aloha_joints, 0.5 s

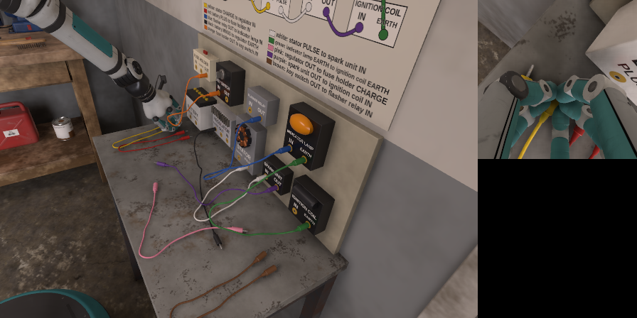R joints -10 34 103 140 -14 -20, 726 81 20, 55 -6 -83, -35 -92 -17, 9, tips 0 -12 144, 9 -3 143, 5 9 143, -6 14 145, -12 -7 145. Torso joints 563. Base. Camera 216 -711 553, 59 55 -59, 71 -70 5
[-0.177, 0.597, 1.792, 2.447, -0.241, -0.342, 0.06, 0.000, -0.012, 0.144, 0.009, -0.003, 0.143, 0.005, 0.009, 0.143, -0.006, 0.014, 0.145, -0.012, -0.007, 0.145, 0.563, 0.000, 0.000, 0.000]

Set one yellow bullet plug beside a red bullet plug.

[-0.182, 0.529, 1.843, 2.512, -0.261, -0.402, 0.00, 0.000, -0.008, 0.142, 0.003, -0.001, 0.140, 0.003, 0.004, 0.140, -0.003, 0.004, 0.140, -0.004, -0.001, 0.140, 0.563, 0.000, 0.000, 0.000]
